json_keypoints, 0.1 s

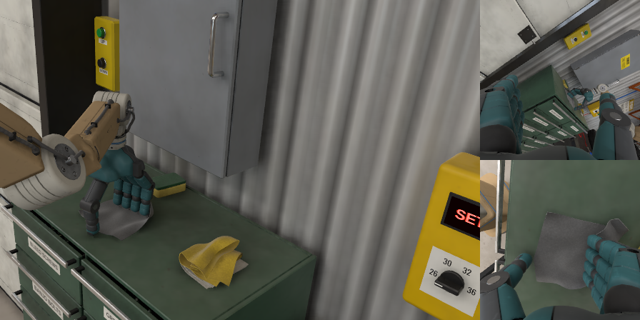R 546 -461 25, 1 0 -100, 87 -50 1, 109, tips 0 -71 179, 43 64 183, 14 64 183, -14 64 183, -43 64 183. L 646 133 100, 42 -91 -3, -44 -23 87, 156, tips 0 96 180, 43 -93 184, 14 -93 184, -14 -93 184, -43 -93 184. Camera -474 -667 634, 91 -8 -40, -4 -99 9
{"right": {"points": [543.9, -460.7, 145.4, 489.8, -428.9, 24.5, 601.4, -493.3, 26.2], "thumb": [0.0, -71.1, 178.9], "index": [42.7, 63.5, 183.0], "middle": [14.2, 63.5, 183.0], "ring": [-14.2, 63.5, 183.0], "little": [-42.7, 63.5, 183.0]}, "left": {"points": [595.7, 241.4, 103.3, 607.3, 112.0, 176.0, 685.4, 153.4, 23.4], "thumb": [0.0, 96.5, 180.3], "index": [42.7, -93.0, 183.6], "middle": [14.2, -93.0, 183.6], "ring": [-14.2, -93.0, 183.6], "little": [-42.7, -93.0, 183.6]}}

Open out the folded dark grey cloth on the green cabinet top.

{"right": {"points": [549.4, -463.7, 144.1, 492.6, -430.6, 23.2, 609.5, -498.1, 25.1], "thumb": [0.0, -70.1, 180.9], "index": [42.7, 80.5, 181.0], "middle": [14.2, 66.5, 184.0], "ring": [-14.2, 66.5, 184.0], "little": [-42.7, 67.1, 183.1]}, "left": {"points": [595.7, 241.3, 103.3, 607.4, 111.9, 176.1, 685.3, 153.2, 23.3], "thumb": [0.0, 96.3, 180.4], "index": [42.7, -92.0, 183.5], "middle": [14.2, -92.0, 183.5], "ring": [-14.2, -92.0, 183.5], "little": [-42.7, -92.0, 183.5]}}
